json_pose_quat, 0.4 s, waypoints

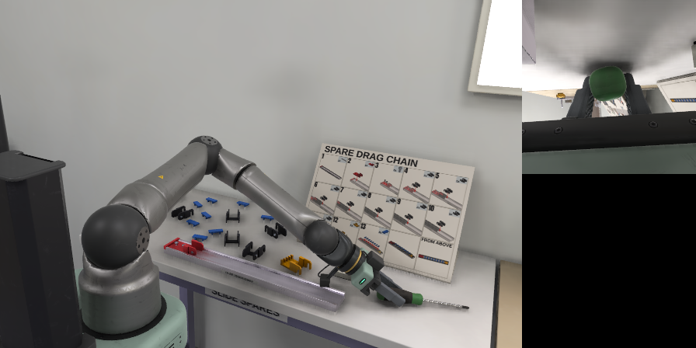R 451 -439 17, 28 -77 -57, 94 33 0, 34. Base. Camera -469 -567 603, 83 45 -32, 48 -88 2
{"arm": {"position": [0.451, -0.439, 0.017], "rotation": [0.378, 0.512, 0.724, -0.266], "gripper": 0.034}, "base": [0.000, 0.000, 0.000]}

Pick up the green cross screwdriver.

{"arm": {"position": [0.452, -0.435, 0.051], "rotation": [0.372, 0.513, 0.727, -0.264], "gripper": 0.031}}
